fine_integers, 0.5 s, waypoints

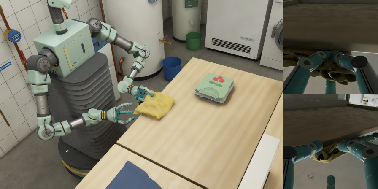R 466 -21 754, 87 48 8, -45 74 50, 65, tips 0 -25 147, 20 11 147, -64 37 147. L 520 109 801, 98 -13 14, 19 85 -49, 2, tips 0 6 147, 4 -3 148, -14 -8 147. Base. Camera 1238 -896 1900, -47 59 -65, 83 55 -9
46587,-2139,75434,136,15494,8212,6525,0,-2476,14653,1977,1121,14668,-6441,3721,14733,52022,10949,80055,-2782,14222,-5370,203,0,627,14681,390,-306,14819,-1360,-808,14707,0,0,0

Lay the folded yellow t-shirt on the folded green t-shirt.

53035,-98,75038,2272,14816,5957,6707,0,-2464,14652,1971,1105,14672,-6771,3877,14646,52099,11013,80065,-2789,14219,-5378,558,0,-839,13851,-1637,928,13351,451,252,13587,3,-1,0
